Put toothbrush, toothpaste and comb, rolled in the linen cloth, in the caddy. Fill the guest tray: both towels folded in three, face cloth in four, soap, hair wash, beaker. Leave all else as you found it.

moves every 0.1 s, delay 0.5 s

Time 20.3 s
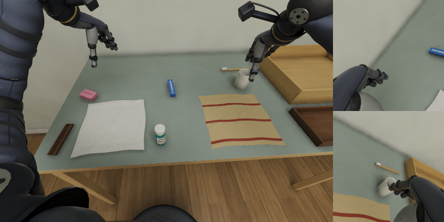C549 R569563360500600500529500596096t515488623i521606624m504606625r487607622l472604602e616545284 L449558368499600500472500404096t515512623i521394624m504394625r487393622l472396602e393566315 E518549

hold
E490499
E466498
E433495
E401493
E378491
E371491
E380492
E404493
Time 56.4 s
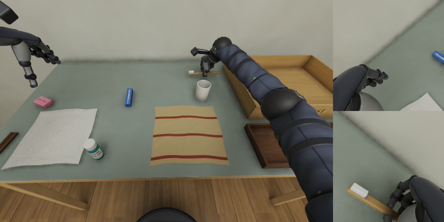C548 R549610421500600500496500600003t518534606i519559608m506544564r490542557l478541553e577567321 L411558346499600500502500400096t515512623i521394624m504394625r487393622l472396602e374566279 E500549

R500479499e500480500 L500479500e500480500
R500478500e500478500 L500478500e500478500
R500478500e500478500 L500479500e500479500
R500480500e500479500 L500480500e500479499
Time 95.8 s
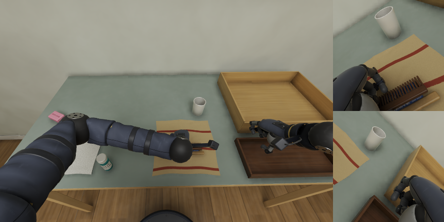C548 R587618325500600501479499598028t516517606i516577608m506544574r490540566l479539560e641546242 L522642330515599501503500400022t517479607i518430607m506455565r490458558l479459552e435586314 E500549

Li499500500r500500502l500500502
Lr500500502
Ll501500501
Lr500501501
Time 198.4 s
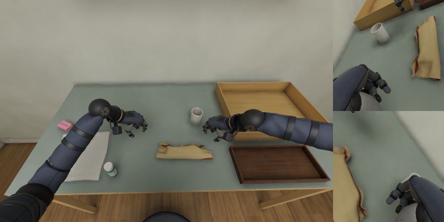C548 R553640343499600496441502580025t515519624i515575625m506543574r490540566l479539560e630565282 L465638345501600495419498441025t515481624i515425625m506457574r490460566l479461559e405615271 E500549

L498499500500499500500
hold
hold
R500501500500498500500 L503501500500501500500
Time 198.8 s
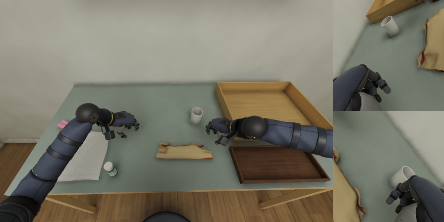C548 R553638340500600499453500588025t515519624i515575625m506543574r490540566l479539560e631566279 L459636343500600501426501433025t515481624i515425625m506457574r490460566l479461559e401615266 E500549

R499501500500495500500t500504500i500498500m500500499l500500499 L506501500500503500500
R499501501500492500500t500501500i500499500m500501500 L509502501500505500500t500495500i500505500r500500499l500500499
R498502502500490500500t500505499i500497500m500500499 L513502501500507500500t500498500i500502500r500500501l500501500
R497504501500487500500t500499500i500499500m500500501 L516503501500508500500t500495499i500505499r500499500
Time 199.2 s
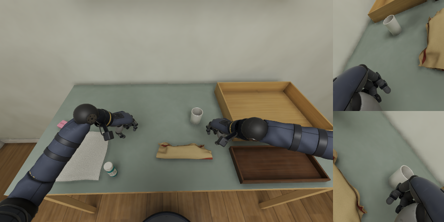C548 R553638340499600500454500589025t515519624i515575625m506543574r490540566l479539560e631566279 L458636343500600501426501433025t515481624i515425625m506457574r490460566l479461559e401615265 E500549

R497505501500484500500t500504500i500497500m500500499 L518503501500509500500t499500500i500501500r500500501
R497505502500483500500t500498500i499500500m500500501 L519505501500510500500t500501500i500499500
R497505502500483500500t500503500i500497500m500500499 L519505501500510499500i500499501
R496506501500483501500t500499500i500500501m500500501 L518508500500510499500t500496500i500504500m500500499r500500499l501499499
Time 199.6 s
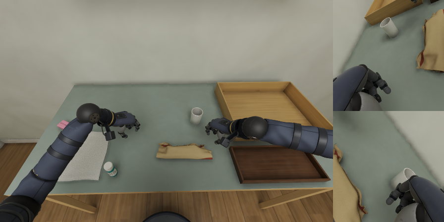C548 R553639341499600500445500583022t515522624i515573625m506544574r490540566l479539559e631565280 L462637344500600501422501438021t515478624i515428625m506457574r490460566l478461559e402615268 E500549

R496507502500483501500i500499500 L517509500501510500500t500499500i500502500m500500501r500500499l501500500
R497508502501484500500t500503500i500497500m500501500 L518509499501510500500t500495500i500505499m500499500
R498508502501484500500t500499500i500499500 L518509499500510499500t500501500i500501500m500500501
R498508502500483500500t500504499i500495499m500500499r500500499e494500510 L518509500500510499500i499500500
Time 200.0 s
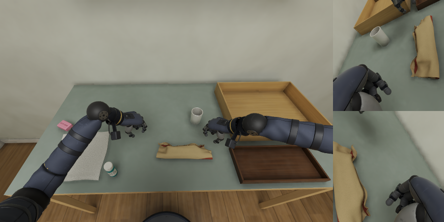C548 R551641341500600500428500570020t515523624i515572625m506543574r490540566l479539559e630564281 L469638344500600501414500448020t515478624i515428625m506457574r490460566l478461560e406616271 E500549

R496508501500483500500t500499500i500499500m500500501r500500501 L517510500500510500500t500501500i499500500
R496508501500483500500r500500501 L517511500500510500500
R496509501500484501500i500502501 L517511500500509499500
R496510501500485501500t500503499i500496499m500500499r500500499 L519512499500508499500t501496499i501505499m500499499l500499499
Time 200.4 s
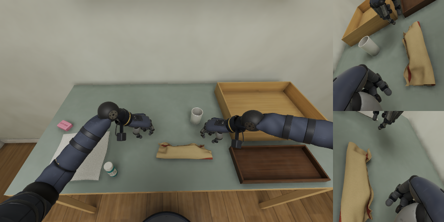C548 R550644342499600500412499548017t515525624i515570625m506544574r490540566l479539559e628564286 L478643344501600501407501463016t515475624i515431625m506457574r490460566l479461559e411616276 E500549

R495512501500487500500t500501500i500499500m500499500l500500501 L520513499500508500500t500501500i501500500m500499500l500499500
R495514501501488500500t500504500i500495499m500500499l500499500 L520515499501508500500t500497500i500503500
R496516501501489500500t500500501i499500500m500500501 L518516499501508500500t500501501i500499501m500500501r500500501l500500501
R497515501500489500500t500503500i500496499m500501500 L513516498500507500500t500497500i500503500m500501500r500499500
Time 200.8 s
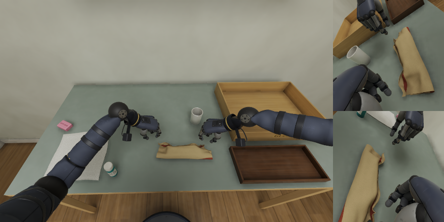C548 R549647343499600500404499527017t515524624i516569625m506544574r490540566l479539559e625565289 L484647344501600501403502476017t515476624i515431625m506457574r490460566l479461559e415617279 E500549

R498513501500490500500t500499500i500501500m500500501r500500501 L508515499500506500500t500501500i500499500r500500501
R499512500500494500500 L504513500500504500500t500501500
R500511500 L501510500m500499501
R501510500 L500509500
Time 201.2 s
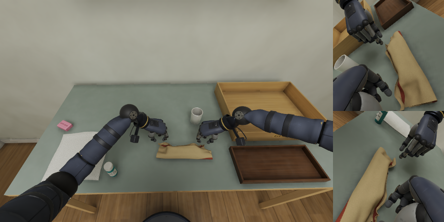C548 R546654343498600500400498506013t515527624i515566625m506543574r490540566l478539559e620572294 L494654344502600501401502490014t515474624i515433625m506456574r490460566l479461559e423618282 E500549

R500508500 L500508499r500500499
R500507500t500505499i500497499m500500499r500500499l501501500 L500507499
R500506500t501509498i501492498m500500497r500500497l501501498e498500502 L499506500
R500504499t501511498i501490498 L499504500
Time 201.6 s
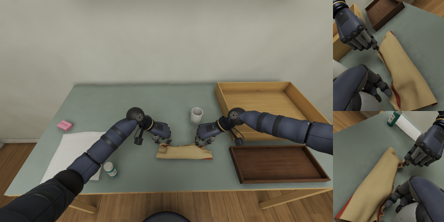C548 R546659344498600500400498496014t515526624i516567625m506543574r490540566l478539559e617576295 L496660344502600500400502496015t515474624i516432625m506457574r490460567l479461560e425618283 E500549

R500502500i501493499m500500497r500500497l501500497 L500503500
Rt500503500i500498500m500500497r500500497
Rt499499501i499501501m500500497r500500497l500500498
Rt499498501i499502501m500500497r500500497l500500498
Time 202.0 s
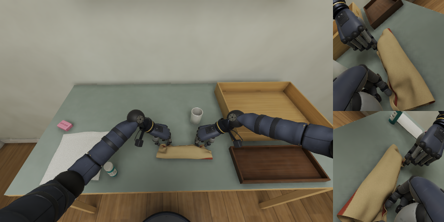C548 R546663344498600500400498496008t515530623i516563624m506543573r490540565l479539559e615577296 L496663344502600501400502496016t515475624i516432625m506456575r490460566l479461560e426618283 E500549

Rt499497501i499502501m500500497r500501498l500501498
Rm500500499l500501499 Li499500500
Ri499502501r499501500l500501501 Lt500497500i500502500m500500499
Rt499495501i499504501m500500502r500500502l500500502 Lt501491498i501509498m500500497r500499498l500500498
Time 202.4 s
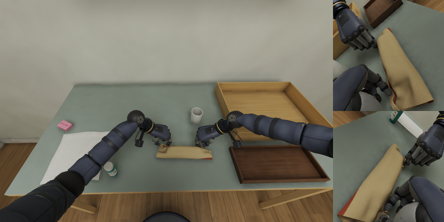C548 R546663344498600500400498496000t516537622i516558623m507543569r490540562l479539556e615577296 L496663344502600501400502496016t515475624i516432625m506456575r490460566l479461560e426618283 E500549

R500502501t499493501i499506501m500498504r500498503l501498503 Lt501484496i502515496r500500497
Rm500498504r500498503l501498503 Lt501483495i502515495m500500497r500500497l501500497
Rt499494501i499505501m500499503r500500502l500499504 Lt501489497i501509497m500500497r500500497
Rt499494502i499505501m500500502r500500502 Lt500497500i500502500m500500497r500500497l501499497
Rt500500501i500499500m499502503r500501502 Lt501496499i501505499m500500497r500500497
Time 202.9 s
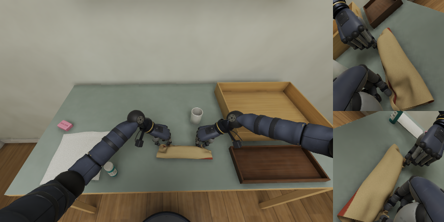C548 R546663344498600500400498496000t516536623i516559624m507543567r490541560l479541554e615577296 L496663344502600501400502496015t515475624i515433625m506456574r490460566l479461560e426618283 E500549

Rt500507499i501493498m500502500r500501500l500501499 Lt501495499m500500497r500500497l500500498
Rt501513496i502486496m500500497r500501498l501500497 L500501501t500497499i500504499m500500497r500500497l500500498
Rt501513496m500500497r500500497l501500497 Lt500500501i499501500m500500497l500500498
R500503500t501507498i501495499m500500497r500500497l501501497 Lt500502501i499499501m500500497r500499498l500499498
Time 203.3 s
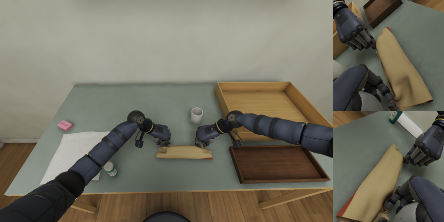C548 R545663344498600500400498496006t515531623i515563625m507542572r490539564l479539559e615577296 L496664344502600501400502496000t516461621i517445622m506456570r490460562l479461557e426619283 E500549

Rt500502500i500499500m500500497r500500497l501500497 Lt500503501i500498501r499498499
Rt501507498i501494498m500500497r500500497l500500498 Lt500500501i500500501m500499500
Rt501508498i501493498m500500497r500500497l500500498 Lt500500501m500500501
Rt501510497i501491497m500500497l500500498 Lt500496499i500504499r500500501l500500501
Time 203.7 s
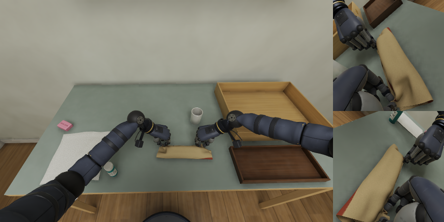C548 R546663344498600500400498496000t515539622i517555623m507543571r490540563l479539558e615577296 L496664344502600501400502496000t516461621i517445623m506456566r491460558l479460553e426619283 E500549

R500502499m500500497r499501498l500501498 Lt501489496i502511496r500499500
Rt501511496i502490496m500500497 Lt501488496i502512496m500499499l500499500
R500503500m500501498l500501499 Li502511496r500499499l500499499
Rr500501499l500501499 Lt501488496m500499498r500499499
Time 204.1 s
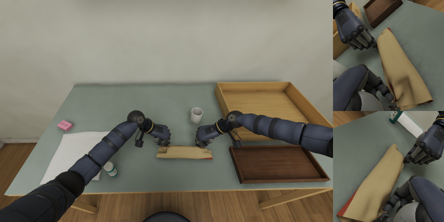C548 R546663344498600500400498496000t516539622i517555623m507543568r491540560l479539555e615577296 L496664344502600501400502496000t516462622i517444624m507456564r490458557l479459552e426619283 E500549

Rm500501499 L499502501t501487496i502512495l500500499
R501504499m500501499r500501499l500501499 L499503501r500500499
Rr500502499
Li502513495
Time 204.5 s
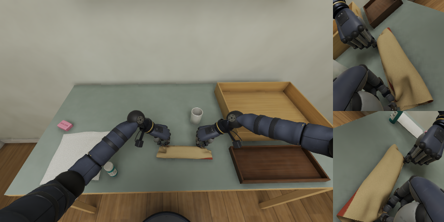C548 R546663344498600500400498496000t516540622i517554623m507544564r490541557l478541552e615577296 L496663344502600501400502496000t515461623i517446624m507455564r490457557l478458552e426618283 E500549

Lt501487495
hold
Rt501511496
R501502500 L500501500
R501500500 L499499500
R501496500 L499495500
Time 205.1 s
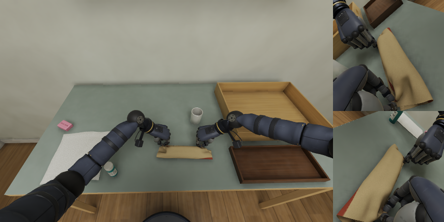C548 R546663344498600500400498496000t515540622i517554623m507545563r490543556l478542551e615577297 L496663344502600501400502496000t516460623i517446624m507455563r490457556l478458551e426618283 E500549

R501491500 L499490499
R501487499 L499486498
R501485499 L499485498
R501485499 L499485498
R501485498 L499486498
R501485496 L498486495
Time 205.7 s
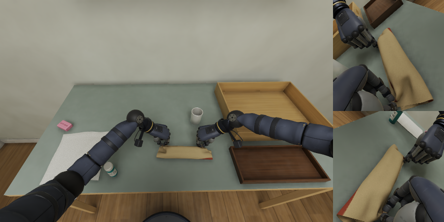C548 R546661344498600500400498496000t516540622i517554623m507545563r490543556l478542551e616576295 L495661344502600501400502496000t515460623i517446624m507455563r490457556l478458551e425618282 E500549

R502484495 L498485492
R502485492e507488496 L498485490
R501485491e507488496 L498486490
R501487491t501511496 L498487490
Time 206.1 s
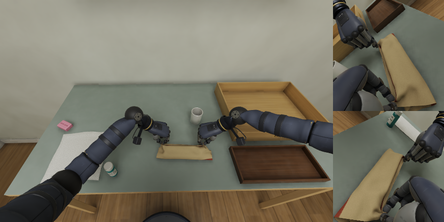C548 R546655343498600500400498496000t516540622i517554623m507545563r490543556l478542551e618573294 L495655343502600501400502496000t516460623i517446624m507455563r490457556l478458551e423617283 E500549

R501487490 L499487488
R502487489 L500487487
R502487487i501489496 L499488485
R502488487 L499488486
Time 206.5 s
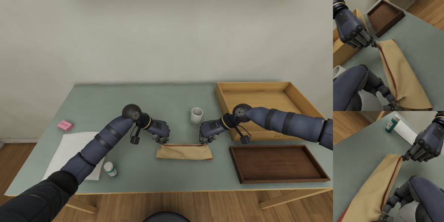C548 R547648340498600500400498496000t516540622i517555623m507545563r490543556l478542551e622569293 L494649339502600501400502496000t515460623i517445624m507455563r490457556l478458551e421617282 E500549

R502489489t501511496i502488496 L500488489i502514494
R501488494 L500488494
R501488497 L499488497
R500488499t501511496i502487495 L499487500
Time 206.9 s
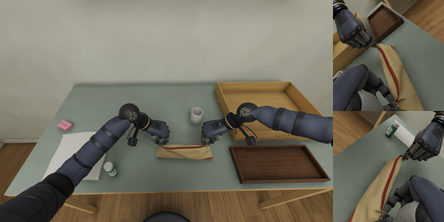C548 R548642335498600500400498496000t516540622i517555624m507545563r490543556l478542551e625565289 L494643333502600501400502496000t515460623i517445625m507455563r490457556l478458551e418617280 E500549

R500487500 L499487501
R500486502 L499487501
R500487502i503486495 L500487501
R500489501 L501488501
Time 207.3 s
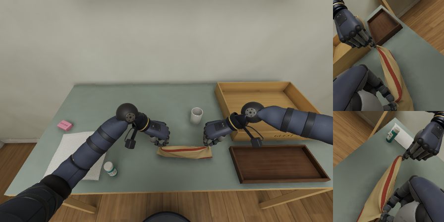C548 R548637332498600500400498497000t515541622i516556624m507545563r490543556l478542551e627563286 L494638330502600501400502496000t515460623i516445624m507455563r490457556l478458551e417617281 E500549

R500491502 L500490501
R501493502t501511496 L499493501
R500495502i501486494 L499495502
R500497501i501485494
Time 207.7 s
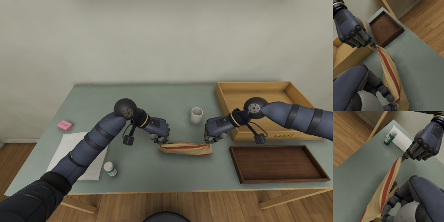C548 R548632333498600500400498496000t515542622i516556625m507545563r490543556l478542551e628561286 L494632330502600501400502496000t515460623i516445624m507455563r490457556l478458551e417615283 E500549

Rt501512496
hold
hold
hold
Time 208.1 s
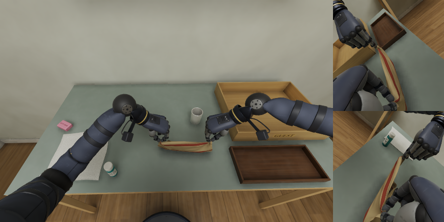C548 R548629333498600500400498496000t516542622i518556625m507545563r490543556l478542551e628560285 L494629331502600501400502496000t515460623i516445624m507455563r490457556l478458551e418614284 E500549

hold
Rt502512495
hold
hold
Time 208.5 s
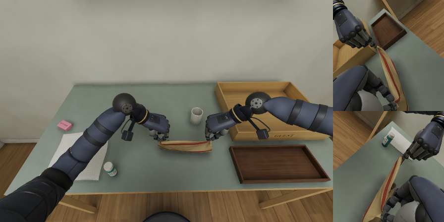C548 R548628333498600500400498496000t515542623i517556625m507545563r490543556l478542551e628560286 L494629331502600501400502496000t515460623i516445624m507455563r490457556l478458551e418614285 E500549

hold
hold
hold
hold
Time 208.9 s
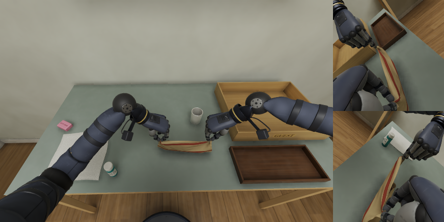C548 R548628333498600500400498496000t515543623i517556625m507545563r490543556l478542551e628560286 L494629331502600501400502496000t515460623i516445624m507455563r490457556l478458551e418614285 E500549

hold
hold
hold
hold
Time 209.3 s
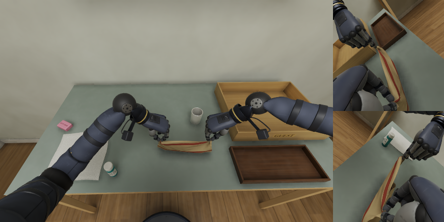C548 R548628333498600500400498496000t515543623i517556625m507545563r490543556l478542551e628560286 L494629331502600501400502496000t515460623i516445624m507455563r490457556l478458551e418614285 E500549

hold
hold
hold
hold
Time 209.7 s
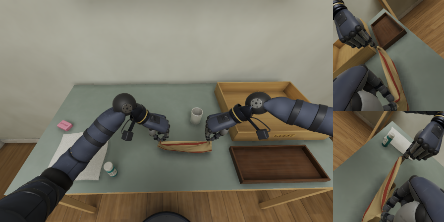C548 R548628333498600500400498496000t515543623i517556625m507545563r490543556l478542551e628560286 L494629331502600501400502496000t515460623i516445624m507455563r490457556l478458551e418614285 E500549

hold
hold
hold
hold
